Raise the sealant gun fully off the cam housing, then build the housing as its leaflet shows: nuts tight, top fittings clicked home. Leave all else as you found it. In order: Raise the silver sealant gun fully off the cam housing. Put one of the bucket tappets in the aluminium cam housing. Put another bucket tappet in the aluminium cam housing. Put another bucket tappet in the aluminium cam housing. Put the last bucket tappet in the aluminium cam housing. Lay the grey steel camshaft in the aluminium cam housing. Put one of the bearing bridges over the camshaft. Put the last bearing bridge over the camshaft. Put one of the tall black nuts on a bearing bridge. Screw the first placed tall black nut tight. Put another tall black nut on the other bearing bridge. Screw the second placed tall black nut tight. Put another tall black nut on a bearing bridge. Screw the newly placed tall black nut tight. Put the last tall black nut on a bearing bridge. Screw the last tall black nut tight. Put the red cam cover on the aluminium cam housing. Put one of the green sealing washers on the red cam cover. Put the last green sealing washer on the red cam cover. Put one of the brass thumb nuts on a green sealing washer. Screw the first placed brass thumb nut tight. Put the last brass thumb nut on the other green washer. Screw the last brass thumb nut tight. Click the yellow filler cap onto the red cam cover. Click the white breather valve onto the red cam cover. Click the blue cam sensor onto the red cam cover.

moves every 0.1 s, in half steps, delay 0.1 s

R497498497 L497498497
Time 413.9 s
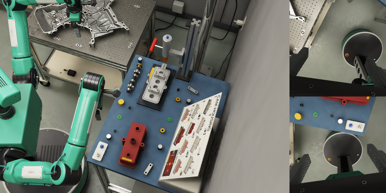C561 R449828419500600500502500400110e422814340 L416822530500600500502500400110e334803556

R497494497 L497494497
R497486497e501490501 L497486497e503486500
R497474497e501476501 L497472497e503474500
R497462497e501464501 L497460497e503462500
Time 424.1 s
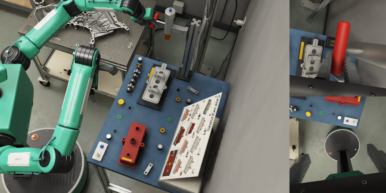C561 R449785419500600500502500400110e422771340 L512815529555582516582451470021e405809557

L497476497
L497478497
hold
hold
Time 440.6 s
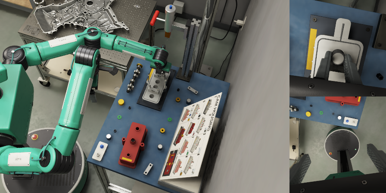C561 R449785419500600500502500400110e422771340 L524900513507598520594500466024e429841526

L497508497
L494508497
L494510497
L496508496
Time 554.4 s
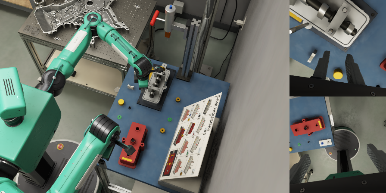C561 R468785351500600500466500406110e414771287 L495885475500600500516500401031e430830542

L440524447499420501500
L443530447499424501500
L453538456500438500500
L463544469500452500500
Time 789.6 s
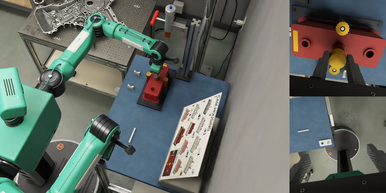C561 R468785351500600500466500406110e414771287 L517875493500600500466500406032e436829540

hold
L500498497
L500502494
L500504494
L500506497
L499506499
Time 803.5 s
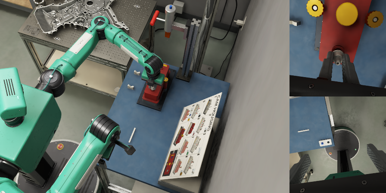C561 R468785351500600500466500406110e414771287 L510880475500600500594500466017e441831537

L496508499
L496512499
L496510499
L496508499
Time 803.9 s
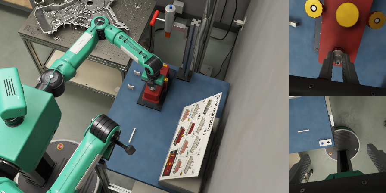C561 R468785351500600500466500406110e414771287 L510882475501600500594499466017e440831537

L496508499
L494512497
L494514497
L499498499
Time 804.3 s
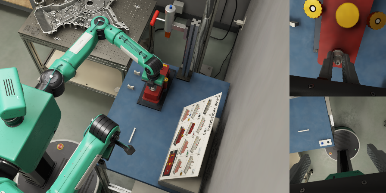C561 R468785351500600500466500406110e414771287 L510882475501600500594499466017e440831537

L496498499
hold
hold
hold
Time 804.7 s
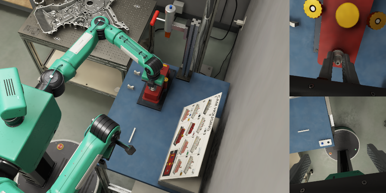C561 R468785351500600500466500406110e414771287 L510882475501600500594499466017e440831537

hold
L494496497
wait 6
L496496499500500500500
hold
hold
hold
L496496499500500500514
L496496499500500500513
hold
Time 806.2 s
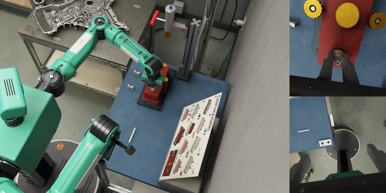C561 R468785351500600500466500406110e414771287 L510882475501600500594499466017e440831537

L499498499
L497488497
L494460494500504503500
L483440480499510501500
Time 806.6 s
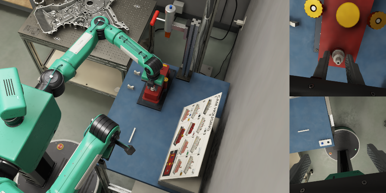C561 R468785351500600500466500406110e414771287 L510882475501600500594499466030e440831537

L460440452496522501500
L437460427496534501500
L426488416496542504500
L423510413494544506500
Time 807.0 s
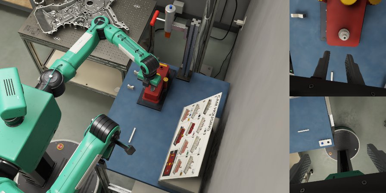C561 R468785351500600500466500406110e414771287 L503871467499600498588500452030e442830536

L422520414494542506500
L420522413494542506500
L420518413494544506500e541504473
L422518414494544506500
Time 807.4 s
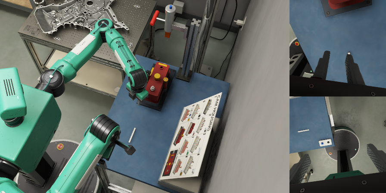C561 R468785351500600500466500406110e414771287 L487874449495600495569500427030e447832533

L420518413496544507500
L420520410496544507500
L419518411496544507500
L419516414497542509500
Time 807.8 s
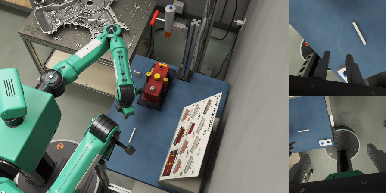C561 R468785351500600500466500406110e414771288 L471879431489599495542500409030e458834523

L420516416499542507500
L423520418499542507500
L429528421499540507500e562520401
L437534430499536507500e550522406
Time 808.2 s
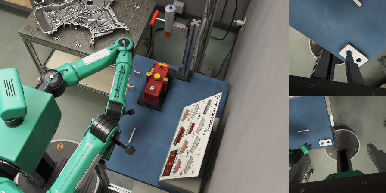C561 R468785351500600500466500406110e414771288 L455883413483599499512501401030e473839505

L452540447499526504500e532534425
L469542469500516503500e517532457
L486536486e506524480
L496524496
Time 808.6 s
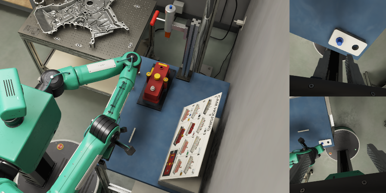C561 R468785351500600500466500406110e414770288 L445891402479598502492501400030e481844489

L497510500
hold
hold
L497520500
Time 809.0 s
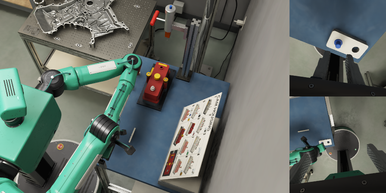C561 R468785351500600500466500406110e414771288 L444895401479598502491501400030e481846489

L496540501497502500500
L494552503
L496548501
L497538500
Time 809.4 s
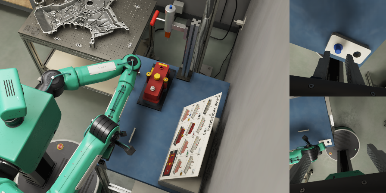C561 R468785351500600500466500406110e414771288 L444902402479598501491499400030e479850490

L497524500
L497510500
hold
hold
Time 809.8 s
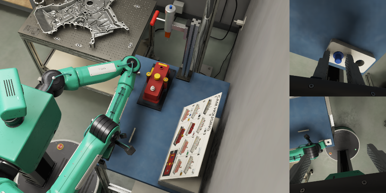C561 R468785351500600500466500406110e414771288 L444908402479598501491499400030e478853491

L499498499500500500470
hold
hold
hold
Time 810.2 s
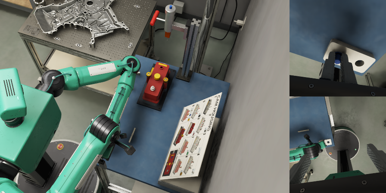C561 R468785351500600500466500406110e414771288 L444908402479598501491499400012e478853491

hold
hold
L500470503
L506440511501502499500
L524424535501510499500
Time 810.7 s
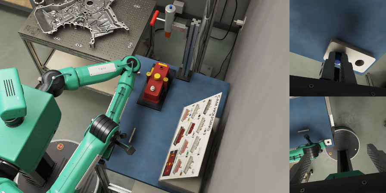C561 R468785351500600500466500406110e414771288 L444906402479598501491499400011e479853491

L541430561500518500500
L557446579501522501500
L563462585501524501500
L567470589501524499500e447468582
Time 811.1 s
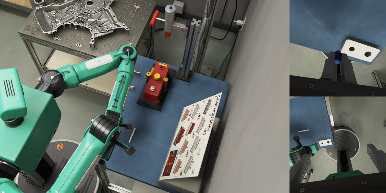C561 R468785351500600500466500406110e414771288 L452892413479598504480499402011e474843503

L567472594501526499500e442466578
L566472593501526499500
L566472593501526499500
L567472592501526499500
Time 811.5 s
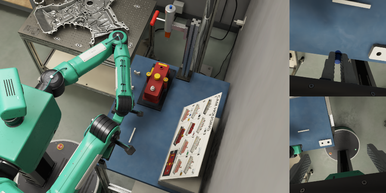C561 R468785351500600500466500406110e414771287 L467886432480598507462499407011e462836520

L568472593501526499500
L567472592501526499500
L566470593501526499500
L564472594503526500500
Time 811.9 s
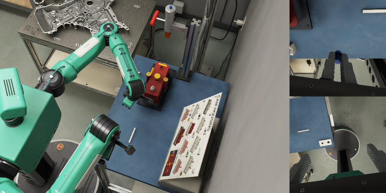C561 R468785351500600500466500406110e414771287 L481881452482598510446499416011e451833530

L566472596501526499500
L567472594501526499500
L566470593501526499500
L567468592503526497500
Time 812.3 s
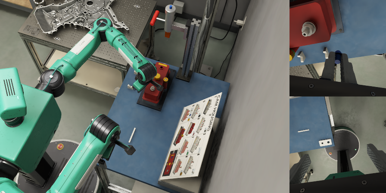C561 R468785351500600500466500406110e414771287 L495875472484598513431499428011e444832535

L567468589503526497500e499492504
L567470586501526499500e504492499
L563472585501524499500e508494497
L556480577501522499500e508498497
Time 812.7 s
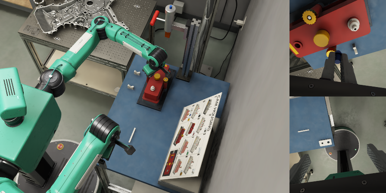C561 R468785351500600500466500406110e414771287 L509869491487598516419499442011e442830536

L548490568503520497500e508498494
L540510554503516497500
L531526542501512499500
L520536525501508499500
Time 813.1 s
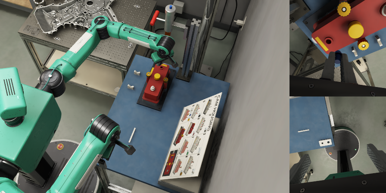C561 R468785351500600500466500406110e414770287 L520867506490598518411500454011e442829536

L511536511
L504532501501502499500
L500520497
L497512497
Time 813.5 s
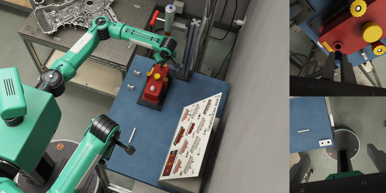C561 R468785351500600500466500406110e414770287 L523875510491598519410500457011e442831536

hold
hold
hold
L499498499
L499502499
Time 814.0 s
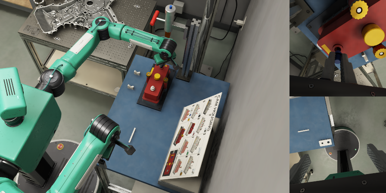C561 R468785351500600500466500406110e414770287 L523877510491598519410500457011e442831536

L499506499
L499506499
L499506499
L497508497
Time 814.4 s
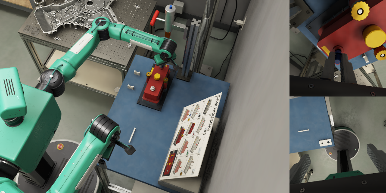C561 R468785351500600500466500406110e414770287 L524878510491598519410500457011e442831536

L497508497
L496508499
L497510497
L497512497
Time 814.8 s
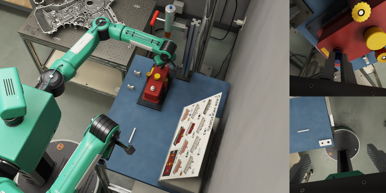C561 R468785351500600500466500406110e414770287 L523880510491598519410500457011e442831536

L499508496
L499506496
L500510497
L500512497
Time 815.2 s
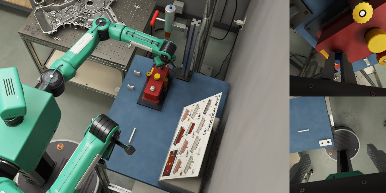C561 R468785351500600500466500406110e414770287 L523882510491598519410501457011e442832536

L499498499500500500500
L500498497
hold
hold
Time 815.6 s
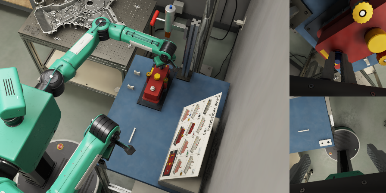C561 R468785351500600500466500406110e414771287 L523882510491598519410500457011e442832536

hold
hold
L499498496497502500500
L500496494
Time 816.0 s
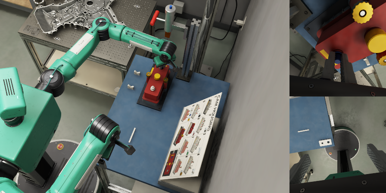C561 R468785351500600500466500406110e414771287 L523882510491598519410500457011e442832536

hold
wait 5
L499498499500500500500
hold
hold
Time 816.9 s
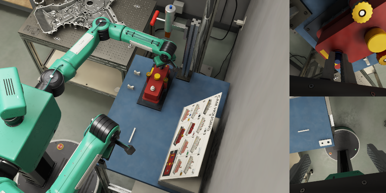C561 R468785351500600500466500406110e414771287 L523882510491598519409500458011e442832536

hold
L497498500
hold
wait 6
L497498500500500500515
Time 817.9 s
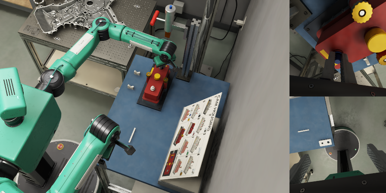C561 R468785351500600500466500406110e414770287 L523882510491598519409500458011e442832536

L497498500500500500513
hold
L497496497
L497492497
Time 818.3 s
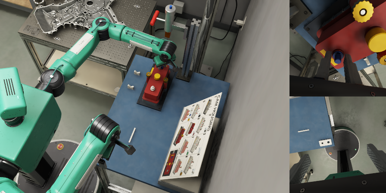C561 R468785351500600500466500406110e414770287 L523882511491598519409500458024e442832536

L494472494499500499500
L490446490
L470426482496500499500
L448420473493500496500
